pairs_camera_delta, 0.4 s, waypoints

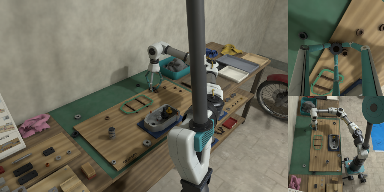R 62 -55 1587, -3 83 56, 71 41 -57, 44, tips 0 -27 198, 24 15 199, -24 15 199. Base. Camera 872, 3 -83 -56

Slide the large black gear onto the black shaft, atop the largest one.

position x=+2 y=-32 z=-30 grip=-15 thumb thumb_x=+0 thumb_y=+18 thumb_z=-5 index index_x=-25 index_y=-16 index_z=-9 middle middle_x=+24 middle_y=-14 middle_z=-8 | base forward=+0 left=+0 turn_left=+0.0
